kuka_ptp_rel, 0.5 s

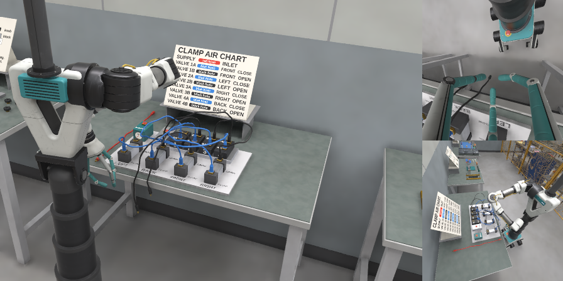R joints 81 7 -120 116 -109 86 -117, 245 -44 844, 7 -33 -94, 62 76 -22, 33, tips 0 -25 199, 18 12 199, -19 12 199. Torso joints 452. Base. Camera -1025 -635 1803, 86 14 -48, 18 -98 5

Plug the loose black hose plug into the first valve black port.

PTP_REL {A1 1.72, A2 -0.74, A3 0.44, A4 1.17, A5 -0.62, A6 -1.04, A7 -5.57}
GRIP(35.2)
SET_index({index_x 1.4, index_y -0.2, index_z -0.1})
SET_middle({middle_x -1.0, middle_y 0.7, middle_z 0.1})
